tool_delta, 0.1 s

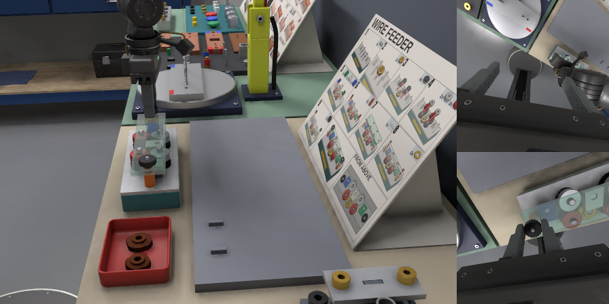R -167 404 962, 1 100 0, 1 0 -100, 29. L -175 57 1118, 0 100 0, 38 0 -93, 110. Camera 504, -1 47 88, 100 2 0

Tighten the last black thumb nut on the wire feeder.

R500500500500500510497 L500500500
